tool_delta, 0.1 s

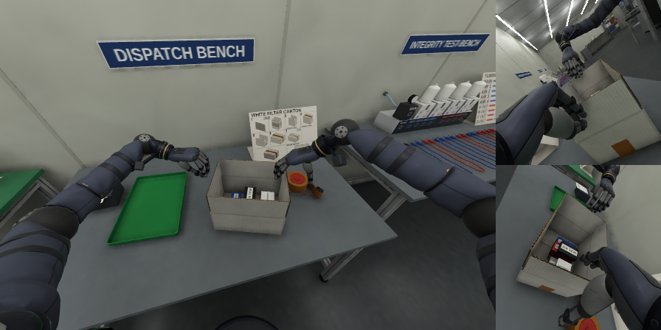R 163 428 414, 0 100 0, -97 0 25, 96, tips 15 -12 123, 21 105 124, 4 106 125, -12 106 121, -28 104 102. L -170 441 452, 50 86 -5, -86 50 4, 1, tips 15 -37 125, 21 -53 126, 4 -54 125, -13 -54 122, -28 -56 109. Base. Head 7 41. Camera 1412, 0 66 75, 100 0 0

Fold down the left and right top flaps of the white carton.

R487540526500500485500t500500500i500500500r500500500l500500500 L495507514507500503499t500496500i499503499m500503500r500504500l500503500 B500500500
